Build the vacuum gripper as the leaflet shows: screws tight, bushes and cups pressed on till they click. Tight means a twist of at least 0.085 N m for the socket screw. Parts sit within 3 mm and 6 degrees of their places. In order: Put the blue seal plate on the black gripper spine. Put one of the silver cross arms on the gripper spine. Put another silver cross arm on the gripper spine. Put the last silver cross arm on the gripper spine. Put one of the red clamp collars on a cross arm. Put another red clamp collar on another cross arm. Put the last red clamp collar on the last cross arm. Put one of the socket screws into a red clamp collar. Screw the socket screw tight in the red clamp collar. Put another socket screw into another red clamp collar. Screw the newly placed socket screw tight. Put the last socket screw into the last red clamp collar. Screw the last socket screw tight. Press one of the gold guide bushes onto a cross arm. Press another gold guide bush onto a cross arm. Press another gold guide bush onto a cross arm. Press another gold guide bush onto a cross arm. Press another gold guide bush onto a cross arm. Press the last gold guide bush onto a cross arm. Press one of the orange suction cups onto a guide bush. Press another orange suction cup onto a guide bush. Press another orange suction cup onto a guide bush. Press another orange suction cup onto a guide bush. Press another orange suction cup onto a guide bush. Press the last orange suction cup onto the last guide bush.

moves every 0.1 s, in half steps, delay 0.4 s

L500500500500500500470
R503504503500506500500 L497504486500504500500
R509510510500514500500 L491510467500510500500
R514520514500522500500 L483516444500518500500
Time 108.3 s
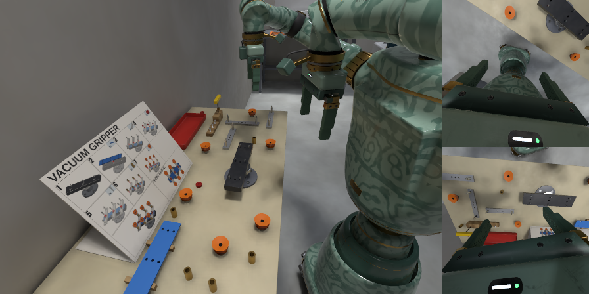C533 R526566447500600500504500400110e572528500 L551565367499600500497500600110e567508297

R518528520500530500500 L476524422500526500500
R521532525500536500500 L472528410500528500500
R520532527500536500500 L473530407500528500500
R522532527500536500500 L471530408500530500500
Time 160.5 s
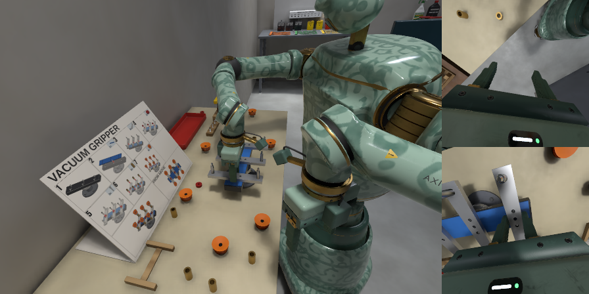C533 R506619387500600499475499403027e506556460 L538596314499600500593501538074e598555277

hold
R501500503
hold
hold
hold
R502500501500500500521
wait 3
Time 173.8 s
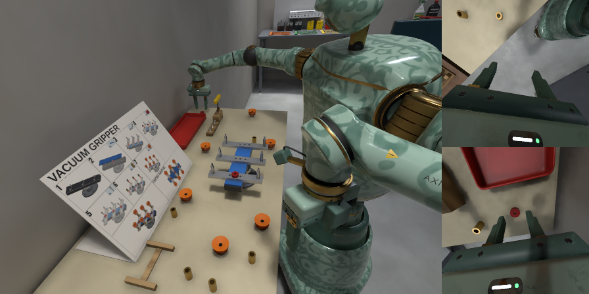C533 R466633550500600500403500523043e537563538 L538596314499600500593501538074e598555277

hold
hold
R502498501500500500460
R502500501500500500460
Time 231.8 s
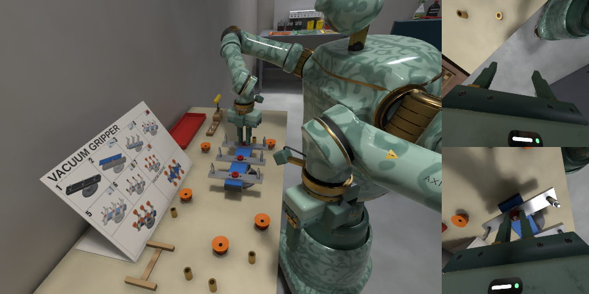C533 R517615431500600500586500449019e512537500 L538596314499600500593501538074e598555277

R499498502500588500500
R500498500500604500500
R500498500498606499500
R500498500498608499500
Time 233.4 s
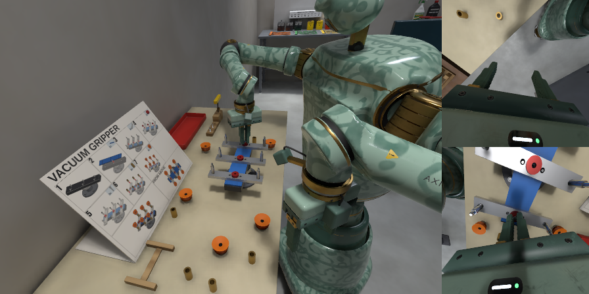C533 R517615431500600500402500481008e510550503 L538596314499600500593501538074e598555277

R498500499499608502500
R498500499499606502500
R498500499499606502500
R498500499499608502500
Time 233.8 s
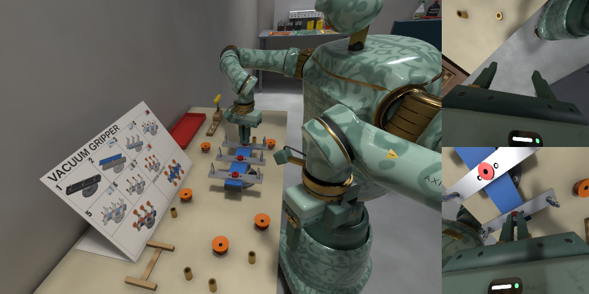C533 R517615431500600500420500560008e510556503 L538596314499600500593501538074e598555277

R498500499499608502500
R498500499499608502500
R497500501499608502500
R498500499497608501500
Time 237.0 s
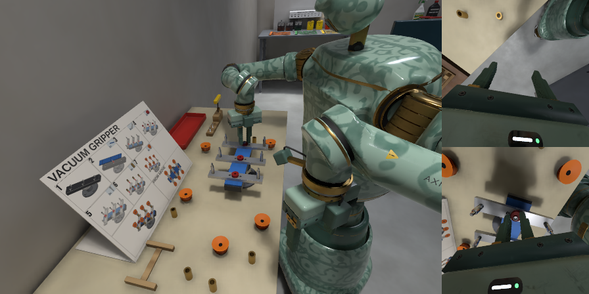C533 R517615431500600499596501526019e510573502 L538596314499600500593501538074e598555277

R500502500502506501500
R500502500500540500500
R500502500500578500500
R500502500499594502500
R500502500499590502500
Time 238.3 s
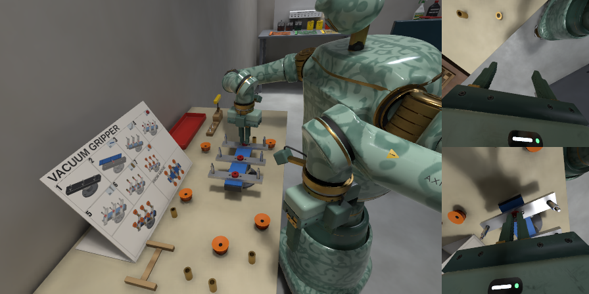C533 R517615431500600500590500456009e511579501 L538596314499600500593501538074e598555277

R501502498500486500500
R501502498500468500500
R502502501500440500500
R501502503502416501500
R501502503502406501500
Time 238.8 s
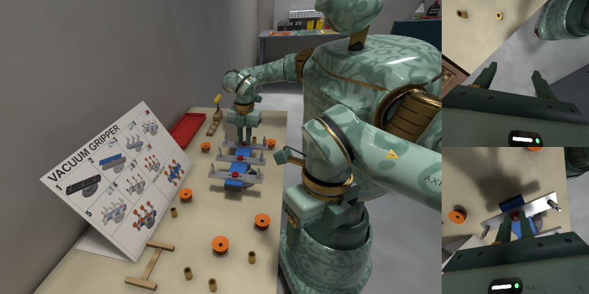C533 R517615431500600500590500456018e511579501 L538596314499600500593501538074e598555277

R501502503500412500500e500484506
R499502502500446500500
R499502502500482500500
hold
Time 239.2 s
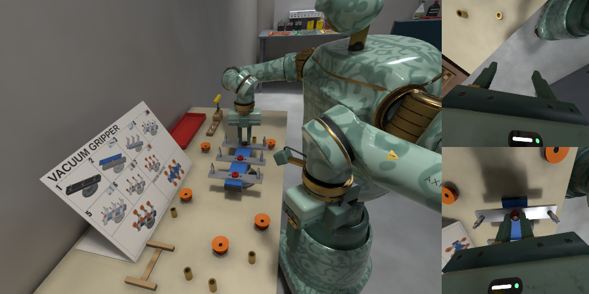C533 R517615430499600500600501498019e510575502 L538596314499600500593501538074e598555277

hold
R499502502502500501481
hold
hold
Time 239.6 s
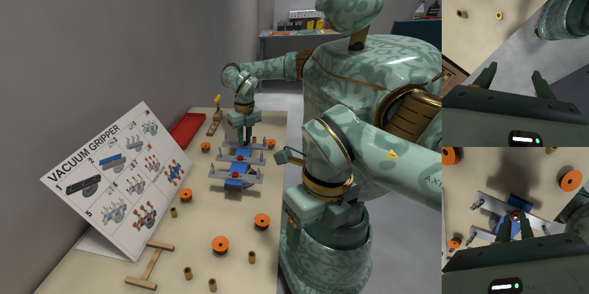C533 R517615430500600499592500540019e510572502 L538596314499600500593501538074e598555277

hold
R499502502500520500500
R499502502499550502500
R499502502499570502500
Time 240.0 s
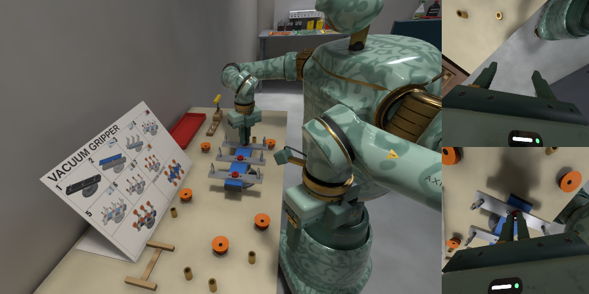C533 R517615431500600500591500541009e510572502 L538596314499600500593501538074e598555277

R500502500498578499500
R500502500498578499500
R498502499500578500500
R498502499500562500500
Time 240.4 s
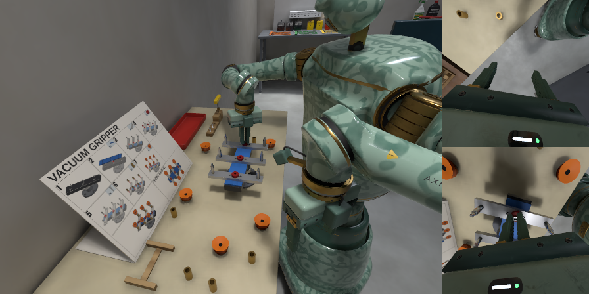C533 R517615431499600500598501518009e510573502 L538596314499600500593501538074e598555277

R499502497499532502500
hold
hold
hold
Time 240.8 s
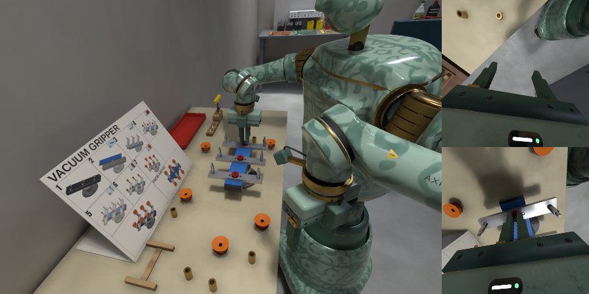C533 R517615431500600500593500463009e511578501 L538596314499600500593501538074e598555277

R498502499500502500519
hold
hold
hold
R502490501499498502500
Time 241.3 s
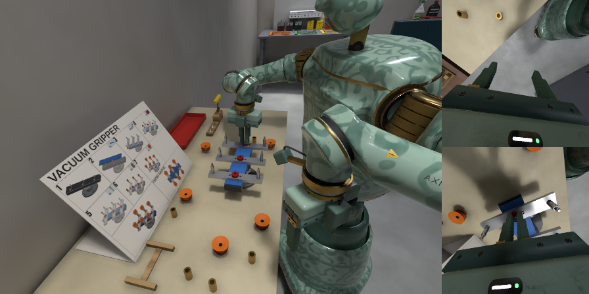C533 R517615431500600500590500456009e511579501 L538596314499600499593501538074e598555277

R500472504500494500500
R489460524500486500500
R474464552500476500500
R465474575500470500500
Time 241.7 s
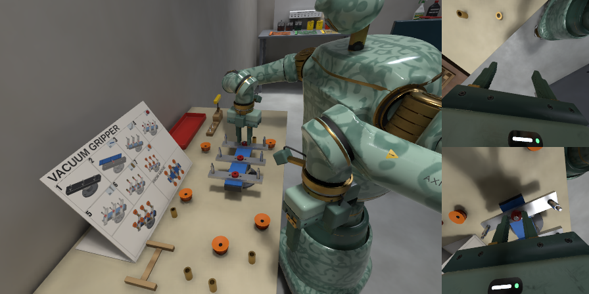C533 R517615431500600500590500456028e511579501 L538596314499600500593501538074e598555277

R463488582500466500500
R460498583500464500500
R460502583500466500500
R460506583502466501500
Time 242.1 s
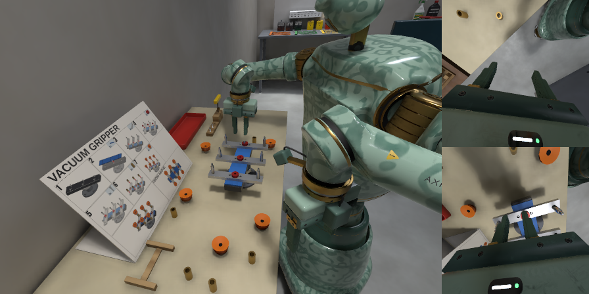C533 R513608439500600500595500469028e512573507 L538596314499600500593501538074e598555277

R460508583502466501500
R460510583502464501500
R460512583502464501500
R460514583502466501500
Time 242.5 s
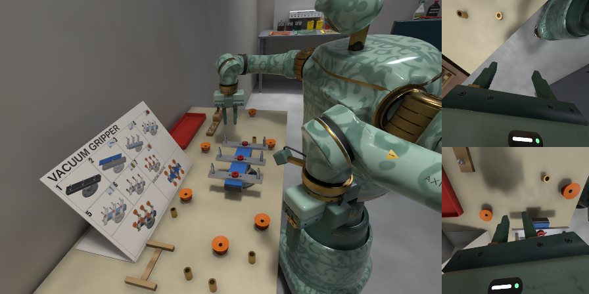C533 R504608457500600499600500496028e523568524 L538596314499600500593501538074e598555277

R460514583502466501500
R461514581502466501500
R461516580500466500500
R468514569499470502500
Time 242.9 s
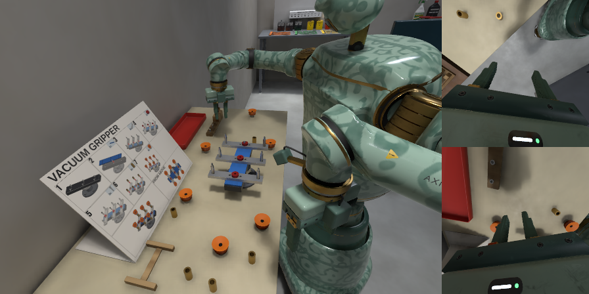C533 R495610476500600499597500523028e533565535 L538596314499600500593501538074e598555277

R477512549501478503500
R487506529502488501500
R494502511
hold
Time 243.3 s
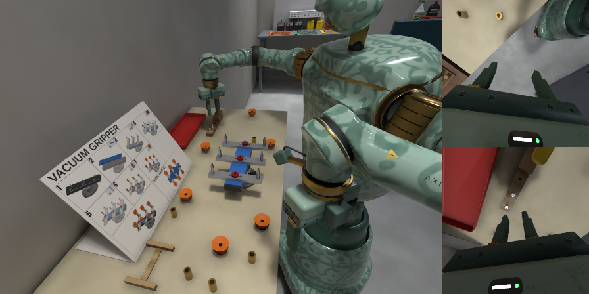C533 R486614494500600499588500547028e541564541 L538596314499600500593501538074e598555277

hold
hold
R501522498
R501548496
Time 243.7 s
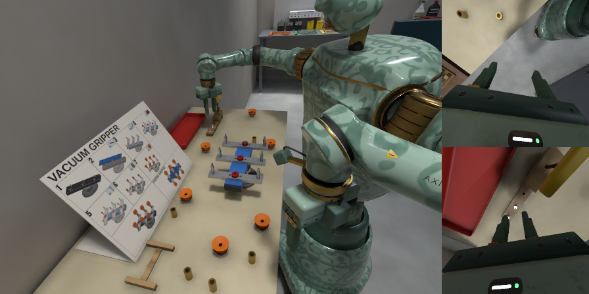C533 R483615499500600499584500554028e543564542 L538596314499600500593501538074e598555277

R503560497
R503562499502498501500
R503548499
R501530498
R500514500
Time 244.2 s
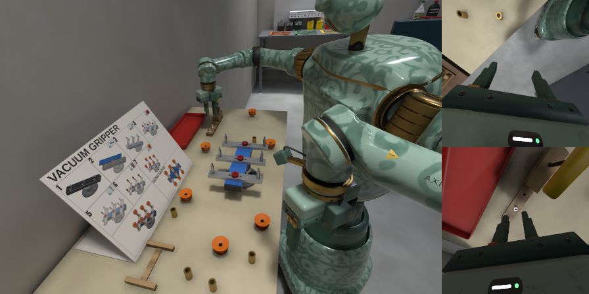C533 R483621499500600500584500554028e542565541 L538596314499600500593501538074e598555277

hold
R502500501
hold
hold
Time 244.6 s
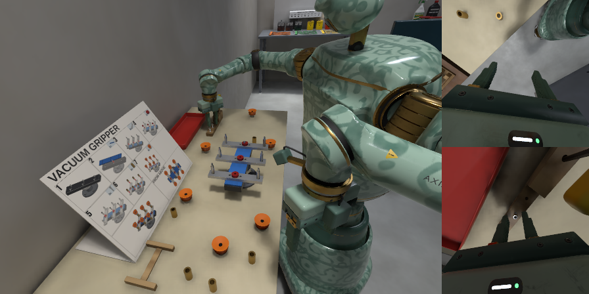C533 R483631498500600500584500555028e542569541 L538596314499600500593501538074e598555277

R500498500500500500472
hold
hold
hold
R502496501
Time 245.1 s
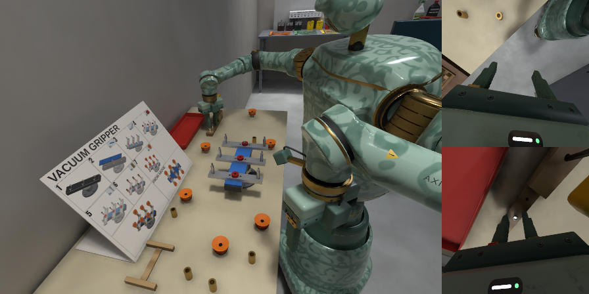C533 R483632499500600500584500555028e542569541 L538596314499600500593501538074e598555277

R502478501
R503456499500498500500
R508442490500486500500
R519436479500472500500
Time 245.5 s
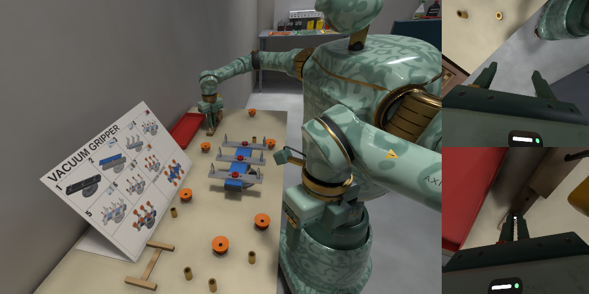C533 R483632499500600500584500555009e542569541 L538596314499600500593501538074e598555277

R530442464500466500500
R538452450498464499500
R542460441499462497500
R544468435501462498500
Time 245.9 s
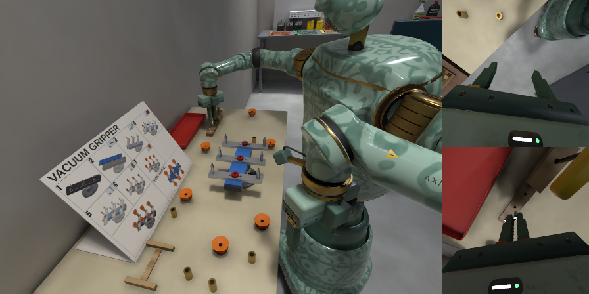C533 R485622497499600500579500561009e543566541 L538596314499600499593501538074e598555277

R542474433500464500500
R539478429498464499500
R538482429498464499500e463490473
R536484428501464498500
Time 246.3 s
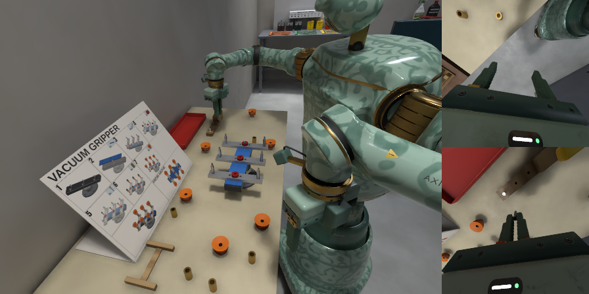C533 R493611486499600500559500581009e542563541 L538596314499600499593501538074e598555277

R533486425500464500500
R529488423498462499500
R525490422498462499500
R523492421500464500500
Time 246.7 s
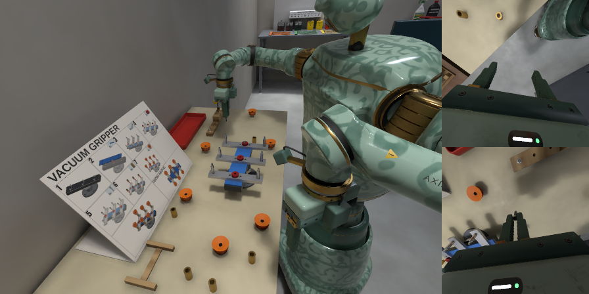C533 R502607470499600500534500594009e535562536 L538596314500600499593501538074e598555277

R521492420500464500500
R518492419498464499500
R513494419498464499500
R509496420500464500500
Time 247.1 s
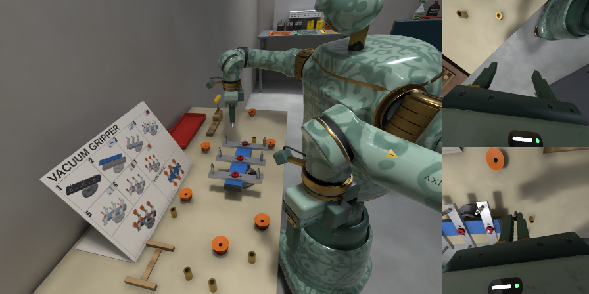C533 R508604453499600500506500600009e523561526 L538596314499600499593501538074e598555277

R505498419499464502500
R503498418497464501500
R501498419497464501500
R497498422499466502500
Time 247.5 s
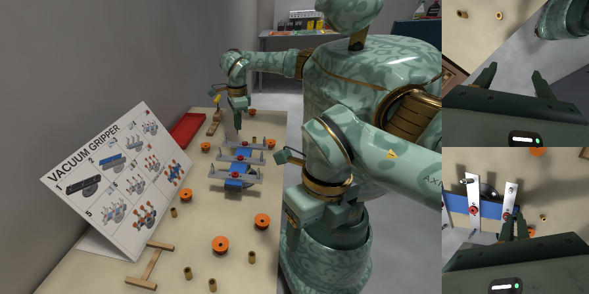C533 R512603435500600500478500598009e512559509 L538596314499600499593501538074e598555277

R497498439500474500500
R496500460498482499500
R497500480497490501500
hold
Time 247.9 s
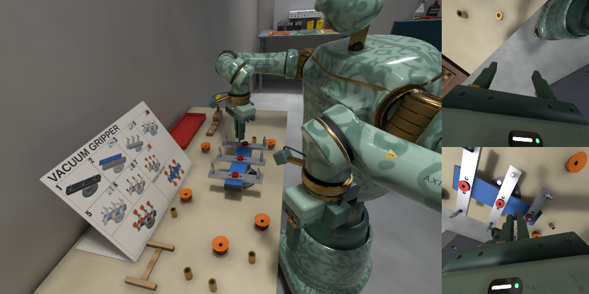C533 R512603417499600500452500588009e506557491 L538596314499600499593501538074e598555277

hold
hold
hold
R502514501497500497500
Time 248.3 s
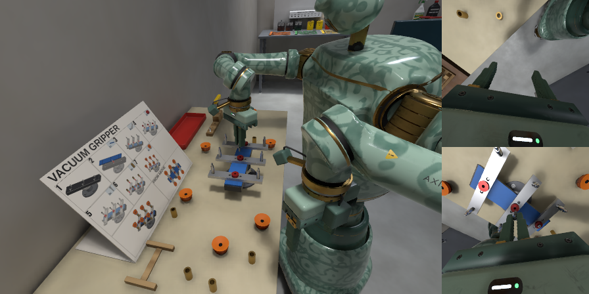C533 R512603409499600499442500581009e505555481 L538596314499600499593501538074e598555277

R504528501495500496500
R502526501
R500518500498500499500
R502514501
R502512501
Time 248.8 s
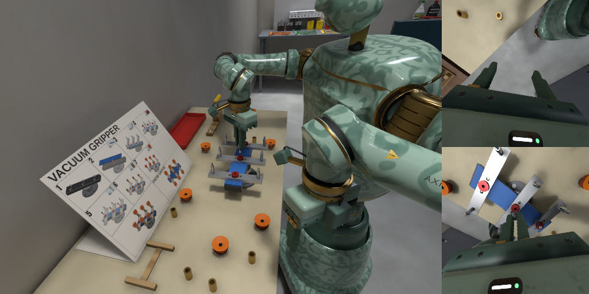C533 R512605409501600498442502581009e504557482 L538596314499600500593501538074e598555277

R502514501
R502518501
R500518500502500501500
R500516500504500501500
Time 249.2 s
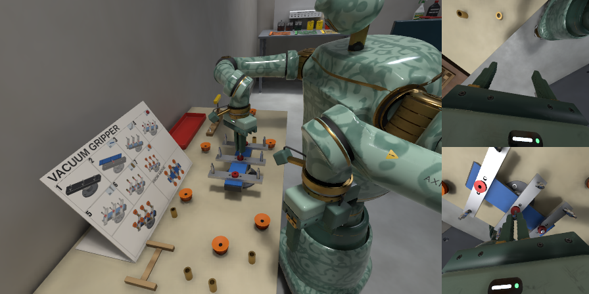C533 R512610409501600497442504581009e505560483 L538596314499600500593501538074e598555277

R502512501504500501500
R501510503504508501500
R502506501503546499500
R502504501500586500500
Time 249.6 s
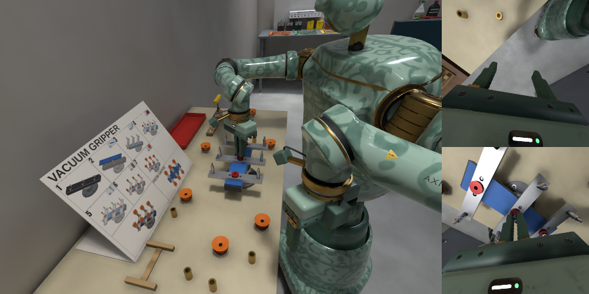C533 R512613409501600498442503581009e505562483 L538596314499600500593501538074e598555277

R503504499500602500500
R502504501500606500500e504540495
R502504501498606499500
R502504501498606499500
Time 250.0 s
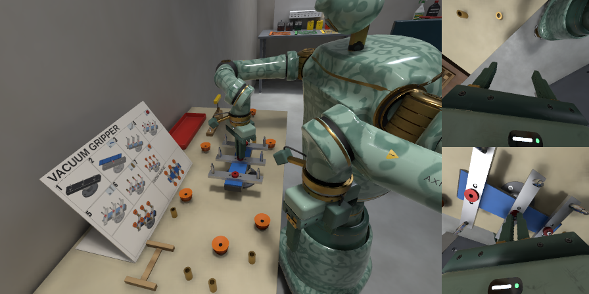C533 R512615409500600500463500593008e504564482 L538596314499600500593501538074e598555277

R502504501499608497500e503522499
R502504501499608497500e501510498
R502504501500606500500e501508498
R502504501500606500500e502510501
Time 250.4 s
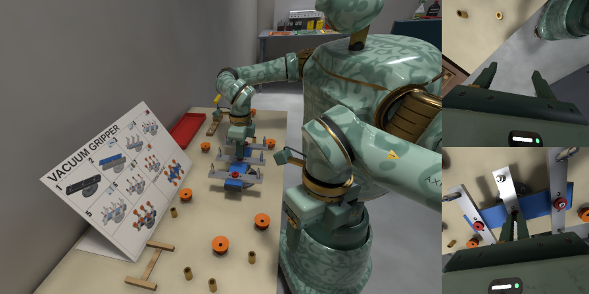C533 R512615409499600500541501591008e505571481 L538596314499600500593501538074e598555277

R503504503500606500500
R503504503498600499500
R504504501499562497500
R504504501501522498500
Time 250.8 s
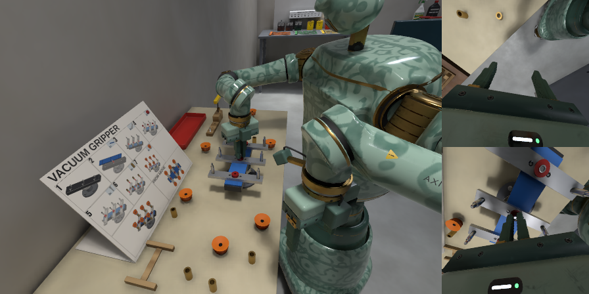C533 R512615409500600500595500532008e505574480 L538596314499600500593501538074e598555277

hold
hold
R506504502501500498511
hold
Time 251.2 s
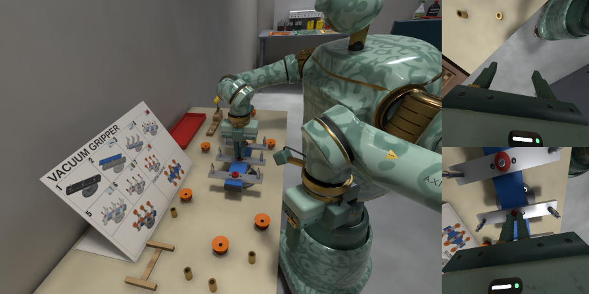C533 R511615409500600500597500476008e506577479 L538596314499600500593501538074e598555277

R502502501
hold
R500500500500496500500
R499498502500484500500
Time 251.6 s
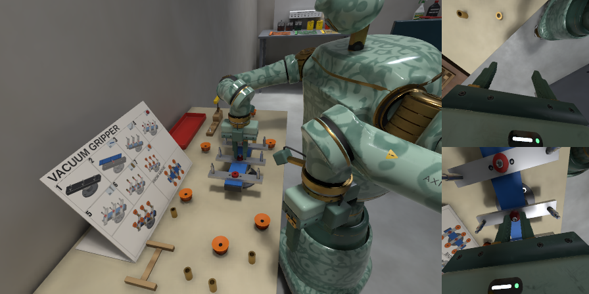C533 R512615409500600500597500475019e506578479 L538596314499600500593501538074e598555277

R499496504500466500500
R499496502500436500500
R500496500500408500500
R500498500500396500500
R501500503500396500500
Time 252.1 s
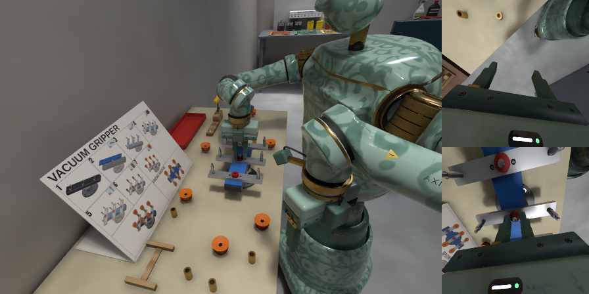C533 R512615409501600500598499480019e506577479 L538596314499600500593501538074e598555277

R501498503500396500500
R500498500500394500500
R500498500500394500500
R500498500500396500500
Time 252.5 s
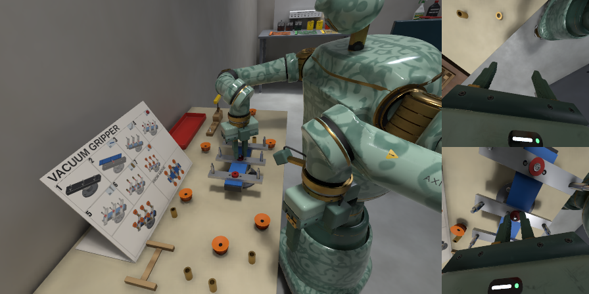C533 R512615409500600500591500542019e505571480 L538596314499600500593501538074e598555277

R502498501500396500500
R502500501500396500500
R500500500500394500500
R500498500500394500500
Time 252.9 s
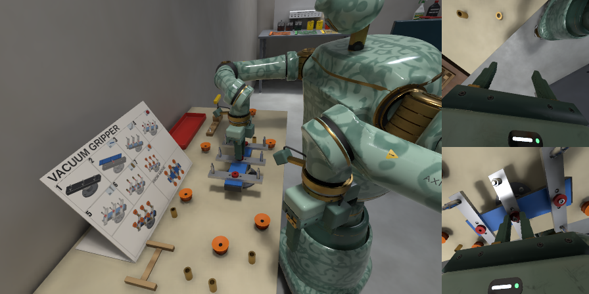C533 R512615409500600500531500595019e505564481 L538596314499600500593501538074e598555277

R500498500500396500500
R502498501500396500500
R500498500500394500500e501484496
R500500500500394500500
